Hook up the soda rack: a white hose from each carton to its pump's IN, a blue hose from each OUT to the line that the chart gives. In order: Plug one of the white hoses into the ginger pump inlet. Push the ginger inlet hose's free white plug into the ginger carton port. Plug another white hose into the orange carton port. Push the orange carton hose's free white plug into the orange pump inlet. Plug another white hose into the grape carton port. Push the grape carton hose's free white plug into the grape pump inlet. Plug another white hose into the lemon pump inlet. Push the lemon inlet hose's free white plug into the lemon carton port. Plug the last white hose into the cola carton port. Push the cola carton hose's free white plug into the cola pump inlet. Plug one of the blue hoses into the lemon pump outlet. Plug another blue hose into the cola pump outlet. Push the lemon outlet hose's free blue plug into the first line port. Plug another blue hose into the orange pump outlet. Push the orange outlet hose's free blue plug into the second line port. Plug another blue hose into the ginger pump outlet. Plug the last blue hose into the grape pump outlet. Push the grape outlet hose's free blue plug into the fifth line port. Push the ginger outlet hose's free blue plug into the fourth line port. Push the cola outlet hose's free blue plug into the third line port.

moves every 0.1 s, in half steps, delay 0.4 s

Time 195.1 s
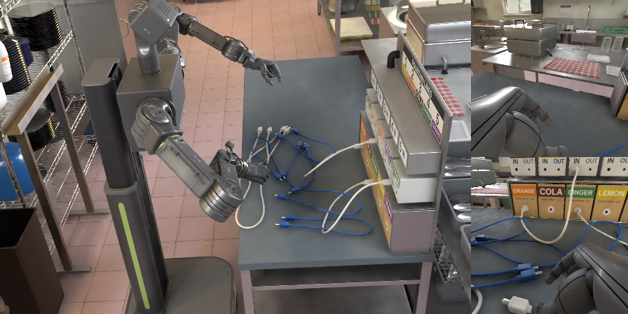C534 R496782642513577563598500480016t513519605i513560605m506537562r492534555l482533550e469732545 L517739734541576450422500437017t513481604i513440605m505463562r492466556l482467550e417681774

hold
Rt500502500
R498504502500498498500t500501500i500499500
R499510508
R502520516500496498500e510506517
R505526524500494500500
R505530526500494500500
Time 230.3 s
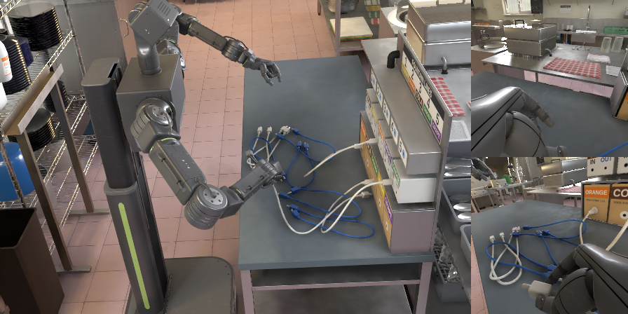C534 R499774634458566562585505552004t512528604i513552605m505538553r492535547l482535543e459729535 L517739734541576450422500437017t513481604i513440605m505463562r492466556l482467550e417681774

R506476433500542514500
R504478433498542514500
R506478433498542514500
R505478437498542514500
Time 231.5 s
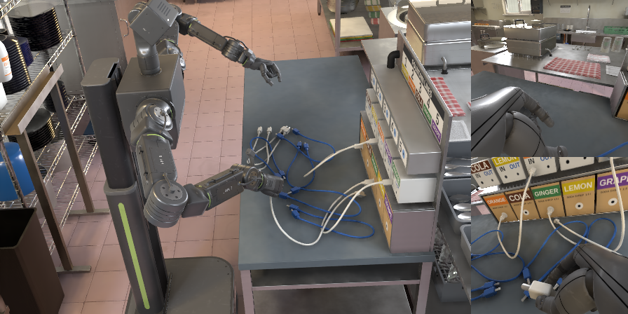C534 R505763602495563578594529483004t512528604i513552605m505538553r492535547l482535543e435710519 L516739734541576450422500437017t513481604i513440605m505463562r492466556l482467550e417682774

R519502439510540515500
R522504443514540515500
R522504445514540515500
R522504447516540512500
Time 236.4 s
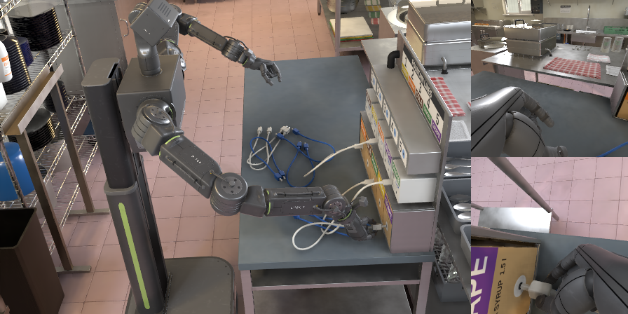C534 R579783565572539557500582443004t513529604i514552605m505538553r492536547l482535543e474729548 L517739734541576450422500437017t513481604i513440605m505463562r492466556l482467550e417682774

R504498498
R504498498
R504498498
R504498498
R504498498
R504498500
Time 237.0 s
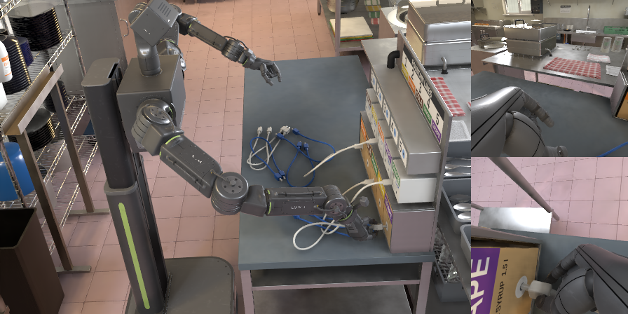C534 R580783565572539557500582443004t513529604i514552605m505538553r492536547l482535543e475729549 L517739734541576450422500437017t513481604i513440605m505463562r492466556l482467550e417682774

R504498500
hold
R498498500
hold
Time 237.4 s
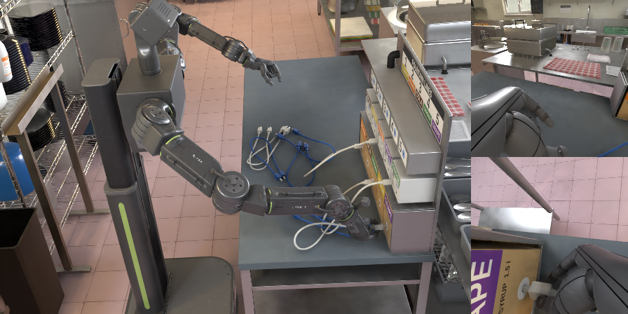C534 R581783565572540557500582443004t512529604i514552605m505538553r492536547l482535543e475729550 L516739734541576450422500437017t513481604i513440605m505463562r492466556l482467550e417682774

hold
hold
hold
hold
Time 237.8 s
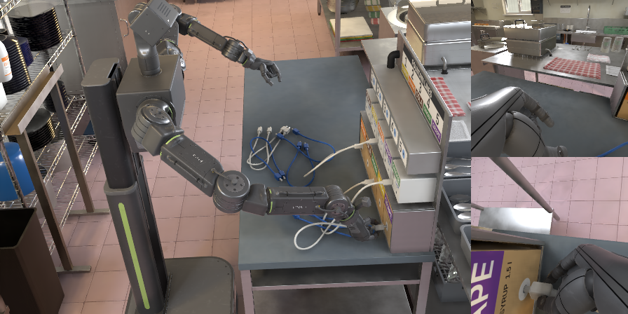C534 R581783565572540557500582443003t511529604i514552605m505538553r492536547l482535543e476729550 L516739734541576450422500437017t513481604i513440605m505463562r492466556l482467550e417682774

hold
R500496500
R500494502
R502494502
R504494504
R506494503
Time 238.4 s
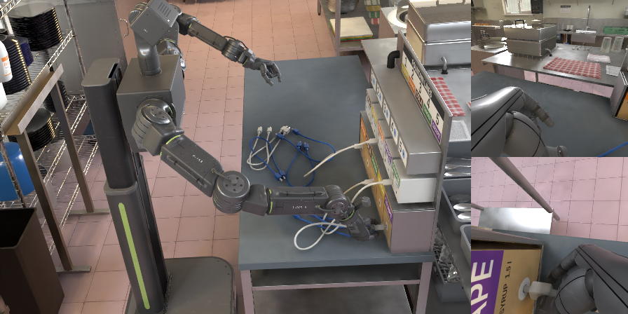C534 R581783565572540557500582443003t511529604i514552605m505538553r492536547l482535543e476729550 L517739734541576450422500437017t513481604i513440605m505463562r492466556l482467550e417682774

R509496505
R511496505
R509496505
R506494503
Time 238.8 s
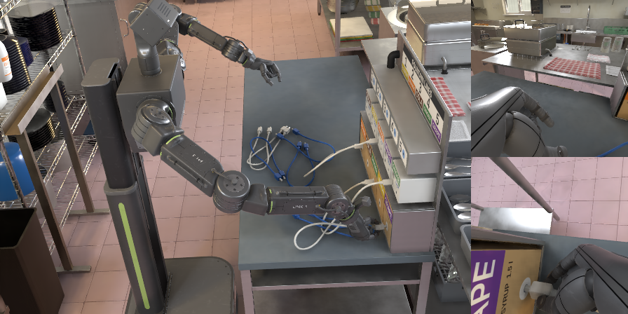C534 R581783565572540557500582443003t511529604i513552605m505538553r492536547l482535543e476729550 L516739734541576450422500437017t513481604i513440605m505463562r492466556l482467550e417682774

R506494503
hold
hold
hold
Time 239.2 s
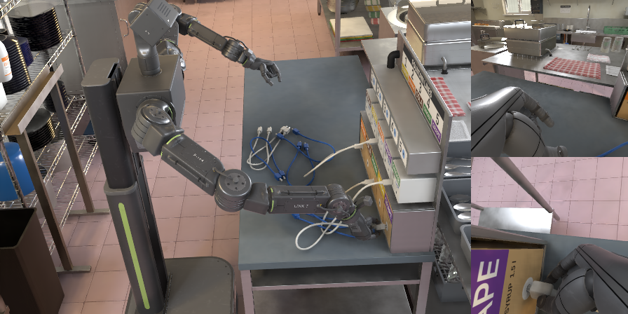C534 R582783565572540557500582443003t511529604i513552606m505538553r492536547l482535543e477729552 L516739734541576450422500437017t513481604i513440605m505463562r492466556l482467550e417682774

Rt505530485i506468483
Rt507537478i508462475
Rt508538477i509461474
hold
R506494503
R510494503
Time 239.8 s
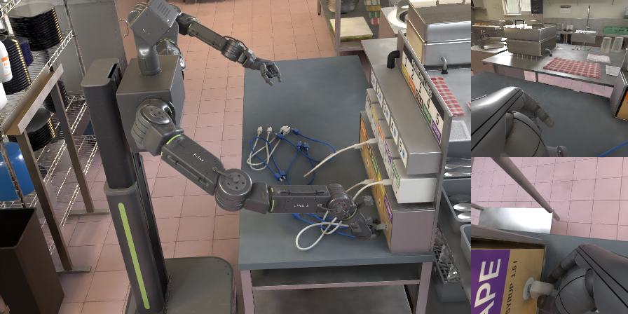C534 R582783565572540557500582443003t511529604i513552605m505538553r492536547l482535543e477729552 L516739734541576450422500437017t513481604i513440605m505463562r492466556l482467550e417682774

R512494503t508536477
R517494504
R519492504
R519492504
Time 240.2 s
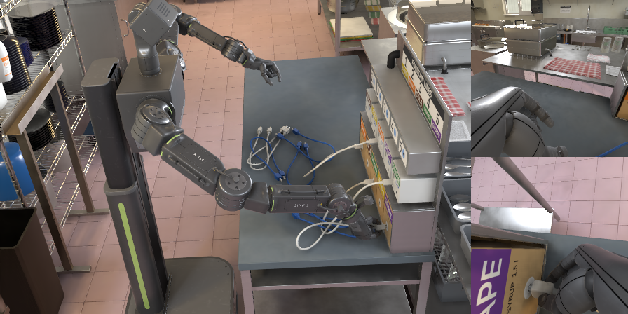C534 R582782565572540557500582443002t510531603i513554606m505538553r492536547l482535543e477729552 L516739734541576450422500437017t513481604i513440605m505463562r492466556l482467550e417682774

hold
hold
hold
hold
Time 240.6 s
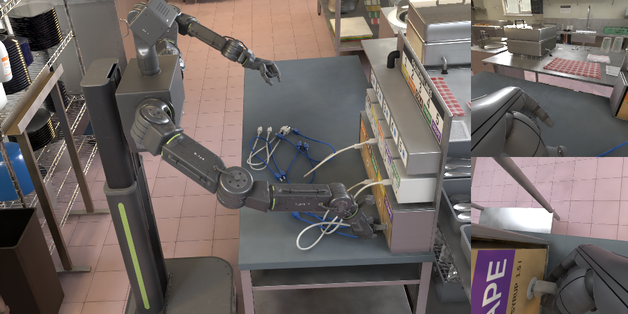C534 R583782565572540557499582443001t508533602i512556606m505538553r492536547l482535543e479729554 L516738734541576450422500437017t513481604i513440605m505463562r492466556l482467550e417682774

R515494504
R519494504
hold
hold
hold
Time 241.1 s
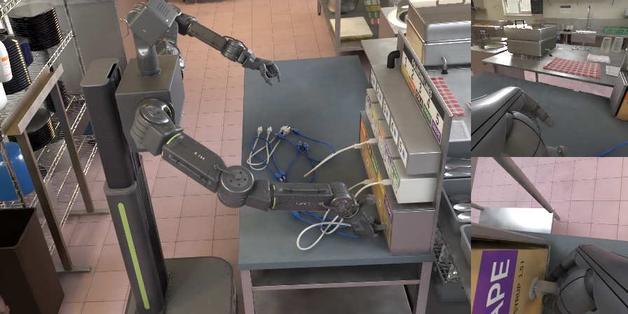C534 R584782565572540557499582443001t506534602i512556606m505538553r492536547l482535543e479729555 L516738734541576450422500437017t513481604i513440605m505463562r492466556l482467550e417682774

hold
hold
R515494508
R519492510
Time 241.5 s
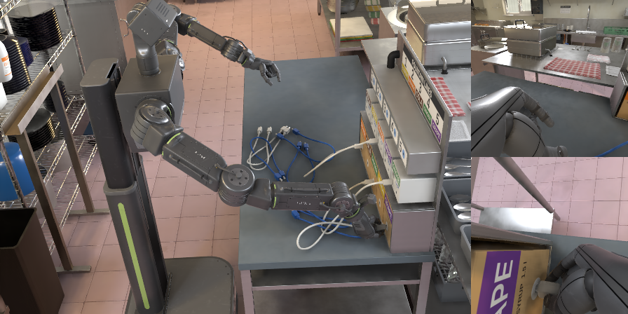C534 R584781565572541557499582443000t504535601i512557606m505538553r492536547l482535543e480728556 L516738734541576450422500437017t513481604i513440605m505463562r492466556l482467550e417682774

hold
Rt513532480i510455473
hold
hold
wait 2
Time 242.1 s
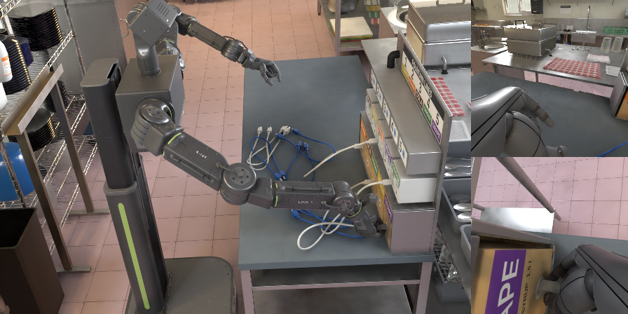C534 R586781566572541557499582443000t506537601i512558606m505538553r492536547l482535543e481728557 L516739734541576450422500437017t513481604i513440605m505463562r492466556l482467550e417682774

R503496506
R497498506
R491500505
R488500503
R488500503
hold
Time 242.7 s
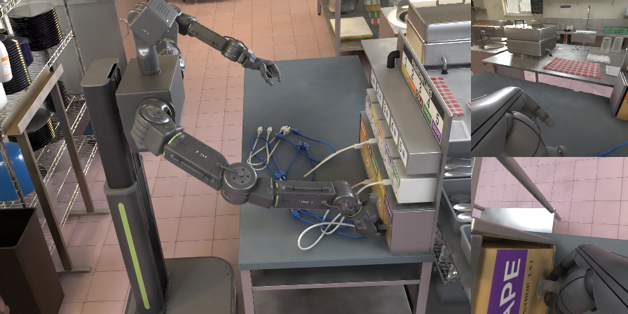C534 R586781566572540557499582443000t506537601i512558606m505538553r492536547l482535543e481728557 L516738734541576450422500437017t513481604i513440605m505463562r492466556l482467550e417682774

hold
hold
hold
R494502497t508527483i508458477m500500501
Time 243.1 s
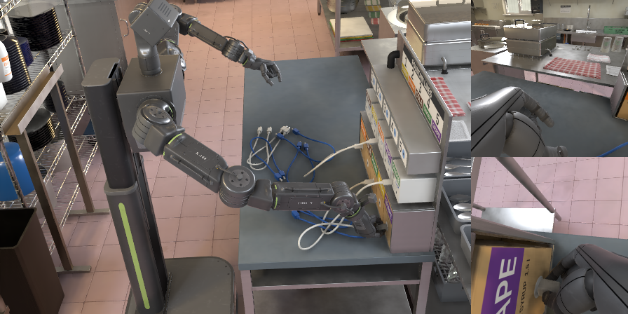C534 R585781566572540557500582443000t509537601i513558606m505538553r492536547l482535543e479728554 L517739734541576450422500437017t513481604i513440605m505463562r492466556l482467550e417682774

R493506495t505511495i504472489m500499504r500498502l500500501
Rt503491502i500493498m500498508r500499504l500499503
R493502495t502485502i499502499m500500505r500499505l500498504
R484496486t503486502i499504500m500500502r500499504
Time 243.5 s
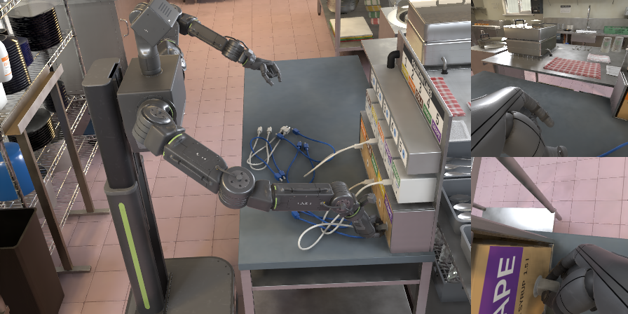C534 R585781566572540557500582443000t509537601i513558606m505538553r492536547l482535543e479729554 L517739734541576450422500437017t513481604i513440605m505463562r492466556l482467550e417681774

R473486475t501490501i499505500m500500502r500500502
R449478462496496500500t501497500i500502500m500499503r500500503l501499503
R426470454494494499500t500501500r500500503
R406466454488488499500r500500502
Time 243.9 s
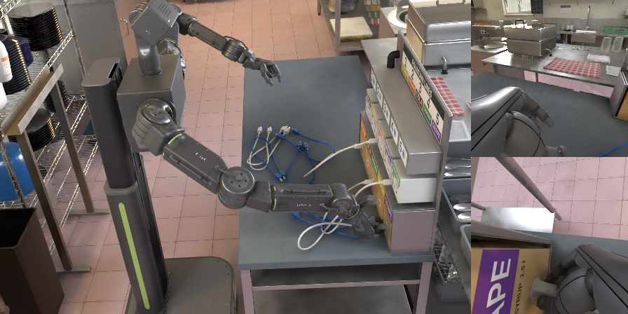C534 R584782566572539557500582443006t512527604i513555605m505536559r492535551l482534546e479729554 L517739734541576450422500437017t513481604i513440605m505463562r492466556l482467550e417681774

R393464460484486500500l500500501e408466404
R389464462482482500500
R389466464480480500500
R394470472478476501500
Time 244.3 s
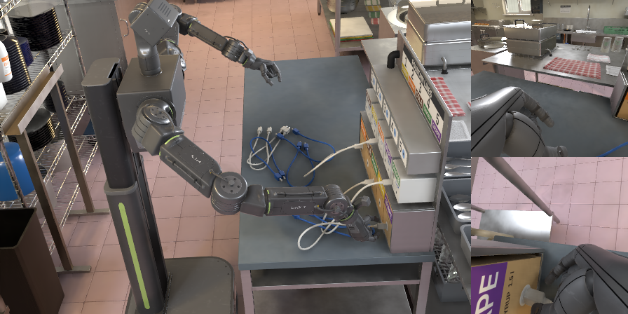C534 R578780561571540557501581442016t513519604i513559605m505536562r492534555l482533549e473728546 L517739734541576450422500437017t513481604i513440605m505463562r492466556l482467550e417682774

R399474483476476501500
R408480503474474499500
R418486521472472499500
R430492540470472499500
